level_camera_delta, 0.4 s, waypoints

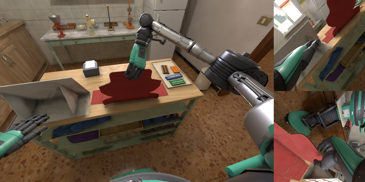R -22 315 424, -50 85 16, 16 27 -95, 34, tips 15 23 124, 21 71 125, 4 71 125, -12 72 122, -28 74 109. L -384 435 135, 4 96 28, -15 29 -95, 29, tips 55 -104 74, 27 -143 97, 4 -153 102, -17 -144 98, -40 -123 85. Base. Head -14 44. Camera 1396, 1 72 69, 100 -1 0

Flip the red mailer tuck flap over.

R501500500500500500491t500505500i500496500m500495500r500495500l500495500 L500500500500500500499t500500500i500500500m500500500r500500500l500500500 B500500500 E501500
